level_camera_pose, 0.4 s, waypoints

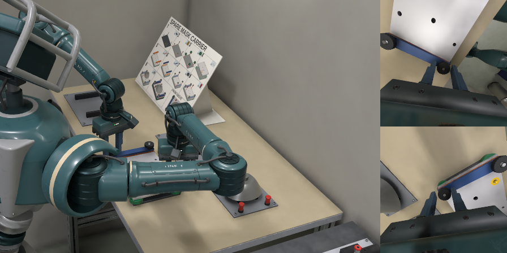R 21 943 1319, 1 100 0, -99 1 -15, 36. L -181 944 1443, 0 100 1, -76 1 -65, 36. Base. Camera 1002, 3 50 86, 100 -6 0
R505736580501600500401501485036 L455736611500600501424501435036 B500500500

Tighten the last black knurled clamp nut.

R505736580501600500402501481036 L455736611500600501428501431036
